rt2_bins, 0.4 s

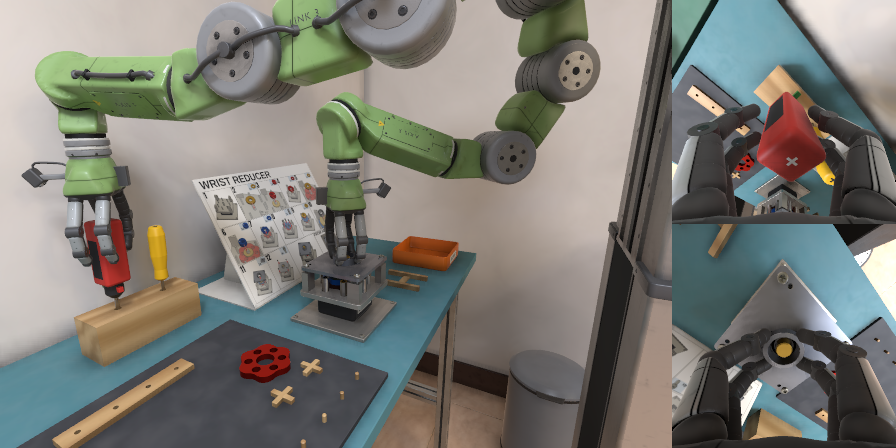R 361 5 118, 0 0 -100, -71 71 0, 26, tips 20 -21 145, 18 21 146, -18 21 146, -18 -22 145. L 652 286 170, 0 0 -100, 69 -73 0, 52, tips 18 34 146, 18 -34 146, -18 -34 146, -18 34 147. Base. Camera 47 582 350, 48 -84 -25, -87 -50 -2

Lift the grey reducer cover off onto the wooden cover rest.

0 128 129 132 128 128 128 233 128 128 128 128 128 128 128 128 128 128 128 128 108 116 187 127 128 139 95 128 139 128 128 118 128 128 117 128 128 138 128 128 128 128
